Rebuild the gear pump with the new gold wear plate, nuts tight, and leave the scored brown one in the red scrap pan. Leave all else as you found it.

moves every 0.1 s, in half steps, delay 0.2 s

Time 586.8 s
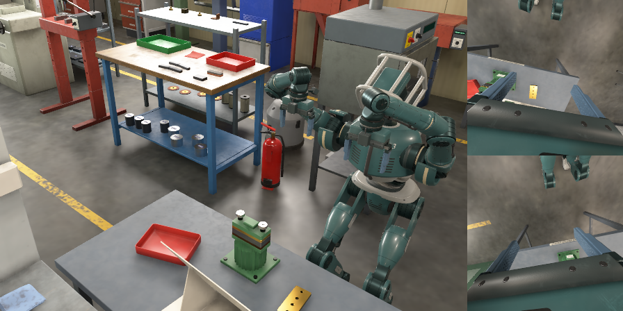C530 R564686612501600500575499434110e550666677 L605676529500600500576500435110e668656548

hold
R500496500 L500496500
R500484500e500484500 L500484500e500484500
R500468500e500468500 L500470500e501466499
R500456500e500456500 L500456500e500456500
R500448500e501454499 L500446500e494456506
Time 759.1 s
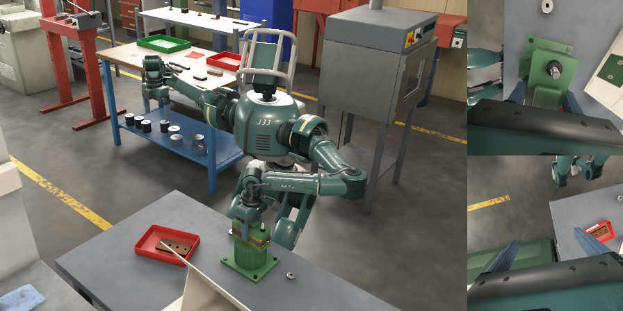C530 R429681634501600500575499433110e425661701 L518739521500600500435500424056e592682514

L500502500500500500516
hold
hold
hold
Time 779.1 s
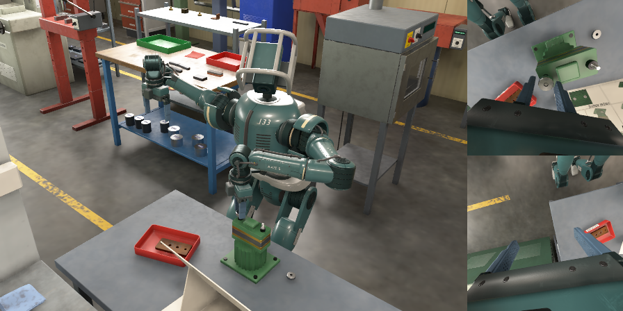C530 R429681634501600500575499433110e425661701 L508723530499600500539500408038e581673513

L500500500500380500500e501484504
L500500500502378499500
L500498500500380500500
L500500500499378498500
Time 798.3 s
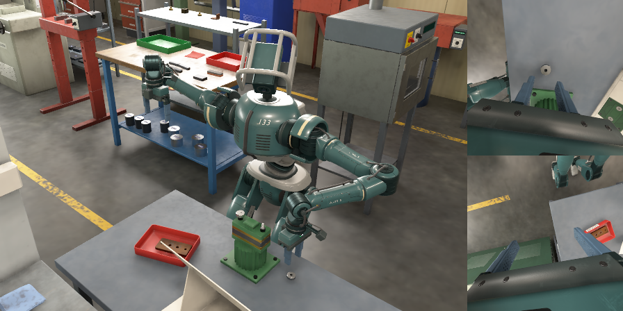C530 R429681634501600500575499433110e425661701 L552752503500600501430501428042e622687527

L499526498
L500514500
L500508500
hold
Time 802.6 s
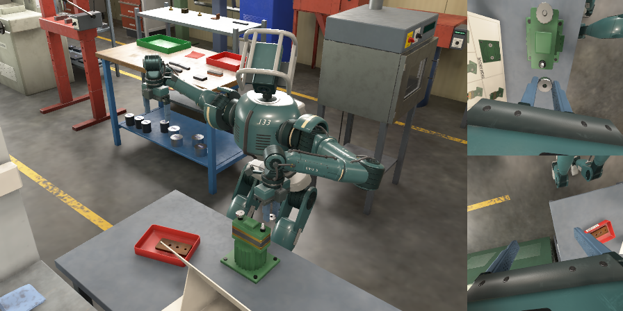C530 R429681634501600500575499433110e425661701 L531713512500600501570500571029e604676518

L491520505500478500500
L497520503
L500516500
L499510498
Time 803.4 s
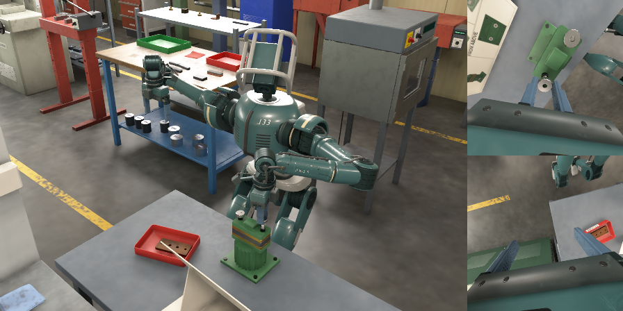C530 R429681634501600500575499433110e425661701 L526717514500600501539499592029e600676516

L500512500
L502514499
L500514500
hold
L500502500498498501500
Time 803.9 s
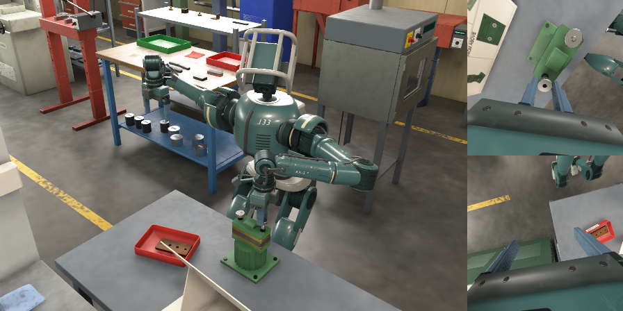C530 R429681634501600500575499433110e425661701 L526719514500600501539499592029e600677516

hold
L500500500500500500500
hold
L500508500
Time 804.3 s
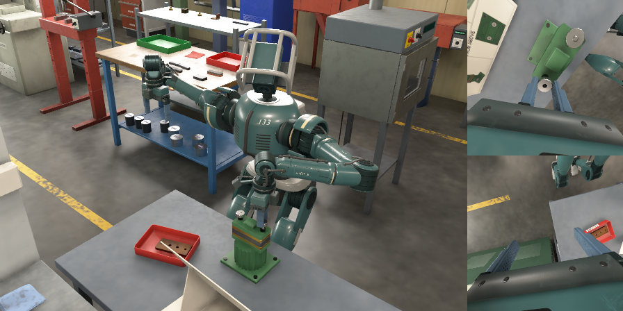C530 R429681634501600500575499433110e425661701 L526721514499600500538500592029e600677516

L500514500500508500500
L500510500500542500500
L500504500500582500500
L498502499500608500500
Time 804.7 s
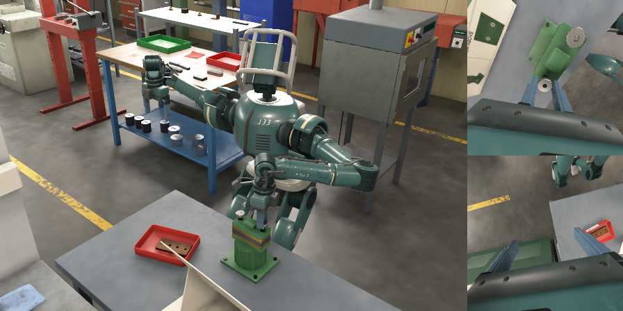C530 R429681634501600500575499433110e425661701 L526722514500600500540500591029e600678516

L498502499501618502500e498498501
L498502499501620502500
L497502497501620502500
L495502497501620502500
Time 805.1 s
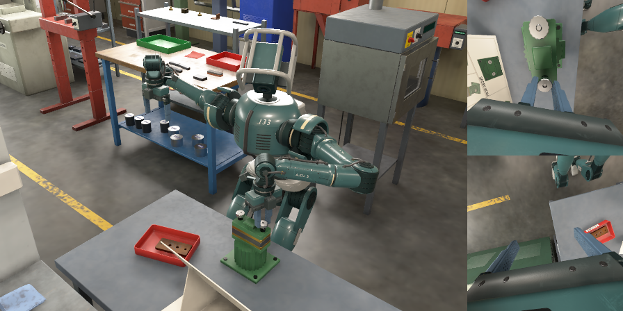C530 R429681634501600500575499433110e425661701 L526722514500600500591500542029e600678516

L495502497501622502500
L493502498499622502500e496502499
L491502498499620502500
L491502498501622504500
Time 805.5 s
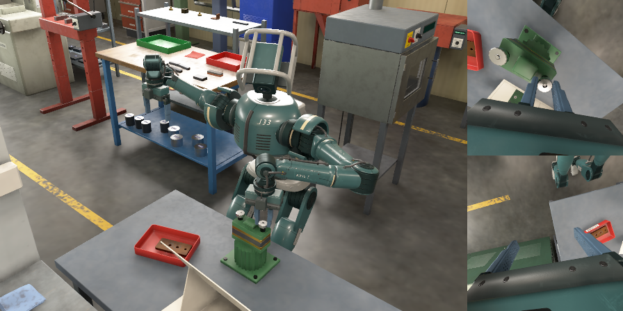C530 R429681634501600500575499433110e425661701 L527722514500600501590500456029e600680516

L491502498501622504500e500500500
L489502499501622504500e500498500
L490502501501622504500e496502499
L490502501501620504500e496504499
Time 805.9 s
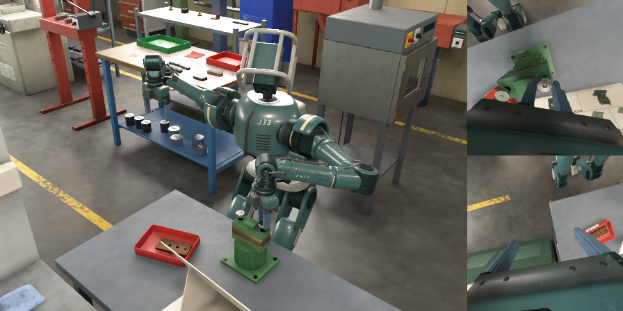C530 R429681634501600500575499434110e425661701 L527722514501600500522500403029e600680516

L488502503503622503500e498504499
L489502505502622501500e493504498
L491502505502622501500e498504499
L491502505502622501500e498504499
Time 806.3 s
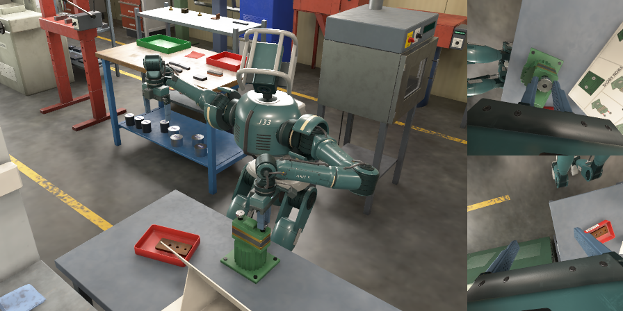C530 R429681634501600500575499433110e425661701 L527722513500600500439500421028e600680516

L491502507502624501500e498504499
L493502506502624501500e498504499
L493502506502620501500e496502499
L493502506502614501500
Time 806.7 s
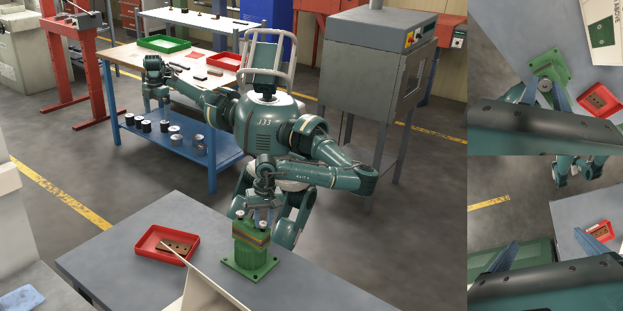C530 R429681634501600500575499433110e425661701 L527722513500600499400500499028e600681516

L495502505502600501500
L495502505502562501500
L497502505502524501500
hold
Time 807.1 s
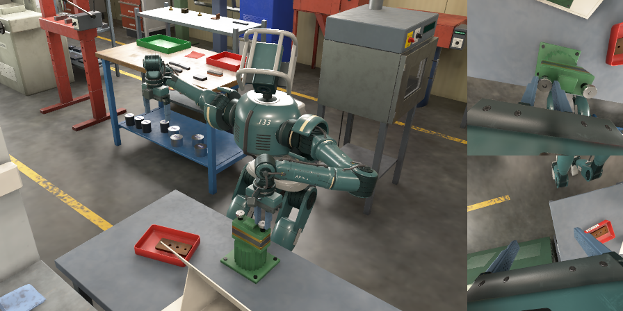C530 R429681634501600500575499433110e425661701 L526722513500600500431500573028e600682516

hold
L497502505502500499514
L497502505502500499509
L499502502
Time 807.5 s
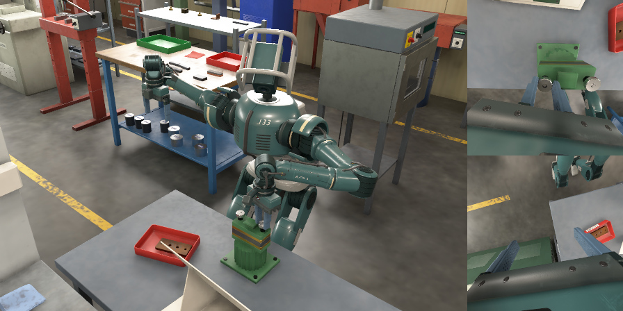C530 R429681634501600500575499433110e425661701 L526722513500600500439500579028e600682516

hold
L500500500501492502500
L500500500500456500500
L502500499500418500500
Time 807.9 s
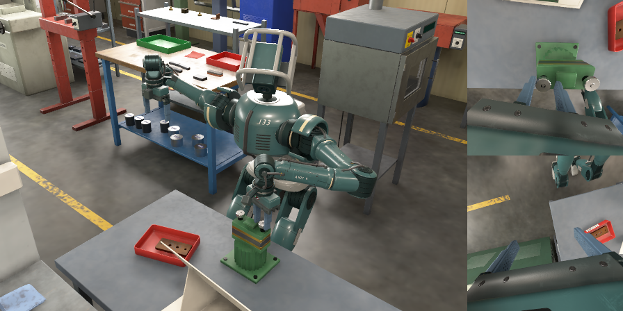C530 R429681634501600500575499433110e425661701 L526723514500600500439500580037e599682516

L502498499500394500500e502494501
L502498499500384500500
L500498500500380500500
L500500500500380500500
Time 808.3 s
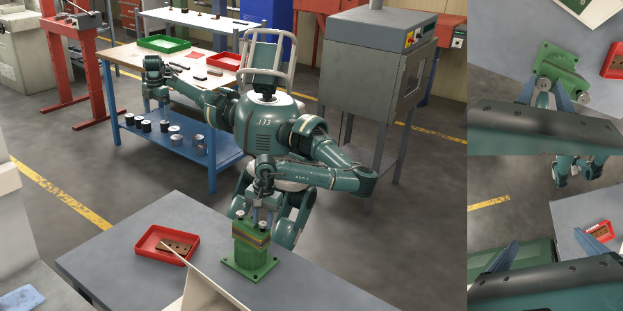C530 R429681634501600500575499433110e425661701 L526723514499600500408499539037e600682516

L500500500499380498500e500494500
L500500500499380498500
L500498500500378500500
L500500500500378500500e502492501
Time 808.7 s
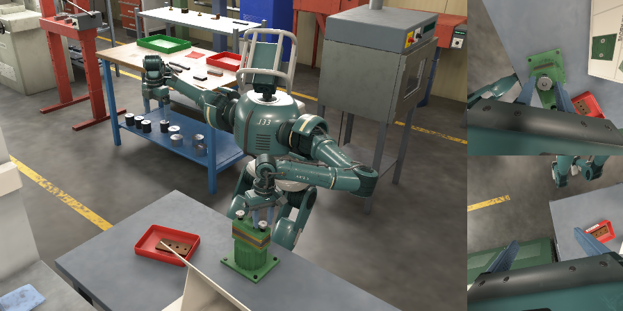C530 R429681634501600500575499433110e425661701 L526723514499600500411500454037e600681516

L500500500502380499500
L500500500500380500500
L500500500500380500500
L500500500500380500500
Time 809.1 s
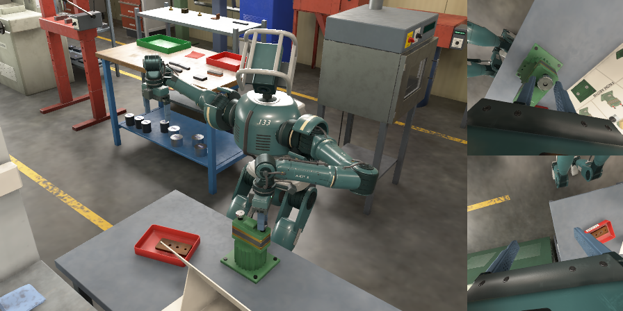C530 R429681634501600500575499433110e425661701 L526722514500600500481500402037e600680516

L500500500500380500500e498494501
L500500500500380500500
L500500500500380500500
L500500500500378500500
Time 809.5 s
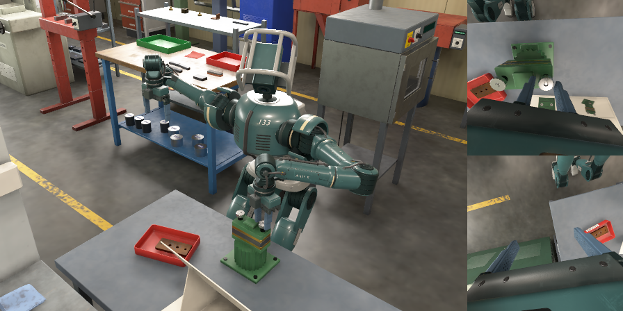C530 R429681634501600500575499433110e425661701 L526723514500600500565500424037e600680516

L500500500500380500500e502492501
L500500500500380500500
L500500500500380500500
L500500500500382500500
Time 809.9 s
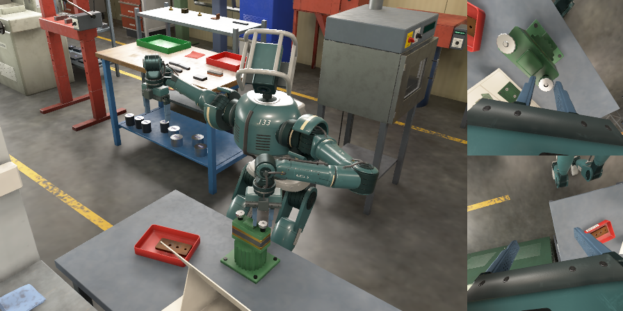C530 R429681634501600500575499433110e425661701 L526722514500600500600500503037e600679516

L500500500500386500500
L500500500500400500462e502492501
L500500500500438500500
L500500500500476500500
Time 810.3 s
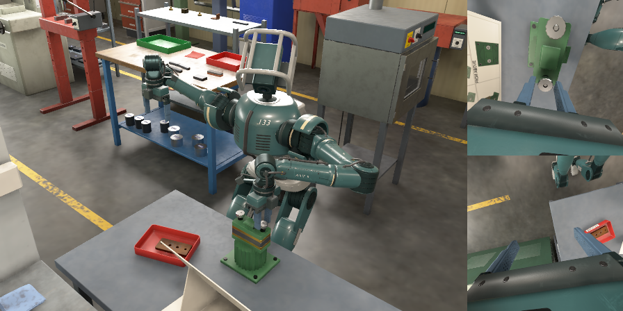C530 R429681634501600500575499433110e425661701 L526722514500600500562500578037e600679516

hold
L500500500500508500500
L500500500500544500500
L500500500500582500500
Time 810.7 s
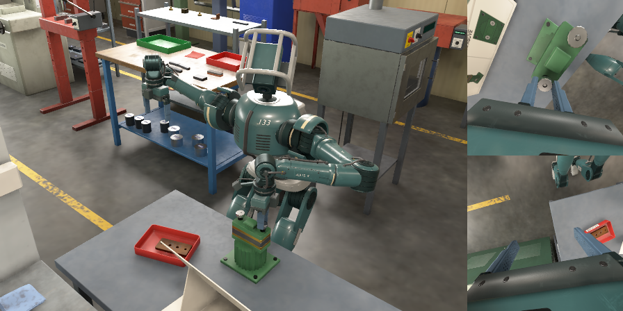C530 R429681634501600500575499433110e425661701 L526722514500600500538500593029e601677517

L500500500500606500500
L499500498500616500500e500500500
L499500498501620502500
L498500499501622502500
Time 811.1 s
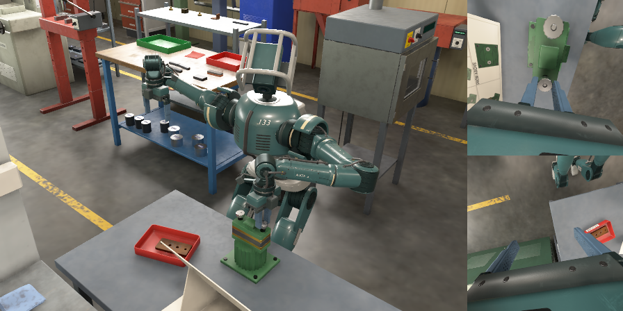C530 R429681634501600500575499433110e425661701 L526722514500600500579500561029e600679516

L498500499500622500500
L497500497500622500500e498502499
L495500497501622502500
L495500497501620502500
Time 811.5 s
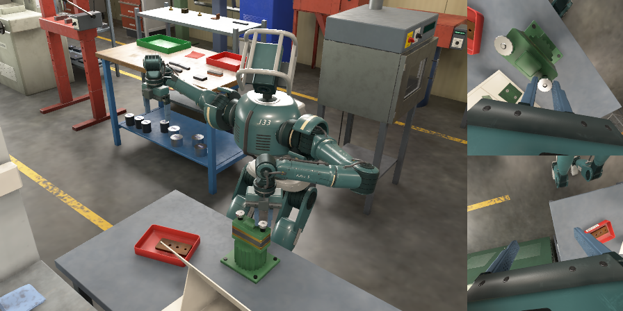C530 R429681634501600500575499433110e425661701 L527723514500600500597500477029e601679516

L496500499501620502500e500500500
L494500500501622502500
L494500500501620502500
L494500500501620504500
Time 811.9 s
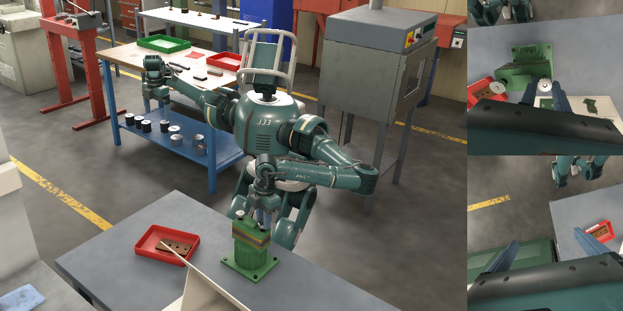C530 R429681634501600500575499433110e425661701 L527723514501600500543500410029e600680516

L494500502501620502500e500500500
L494500502502622501500
L494500502502622501500
L495500504502622501500
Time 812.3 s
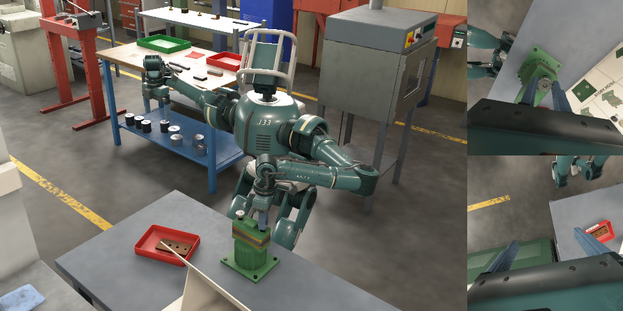C530 R429681634501600500575499433110e425661701 L527723514500600499458500409029e600680516

L495500504501622502500e498496501
L495500504501622502500
L495500504502620501500
L497500503502620499500
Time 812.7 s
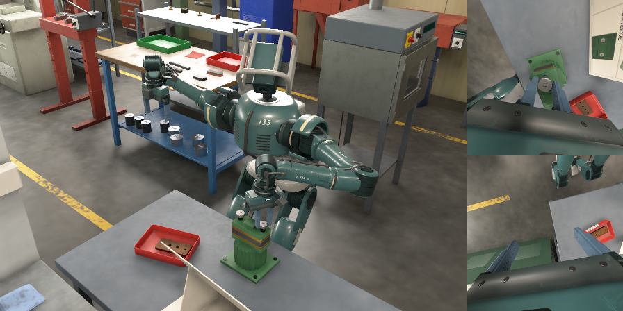C530 R429681634501600500575499433110e425661701 L527723513500600500403500477029e600681516

L497500503501614502500
L497500503501602502500
L499500502500562500500e500496500
L499500502502522499500
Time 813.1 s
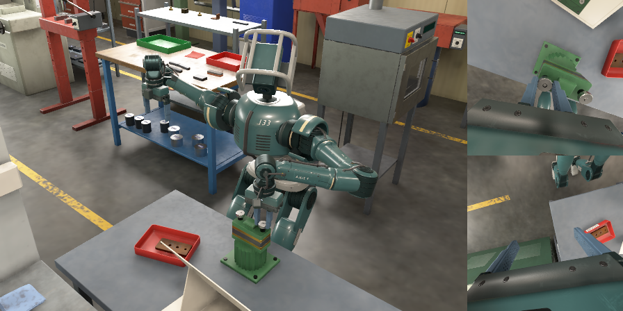C530 R429681634501600500575499433110e425661701 L527723514500600500420500560029e600682516

hold
hold
L499500502501500502514
L499500502501500502509
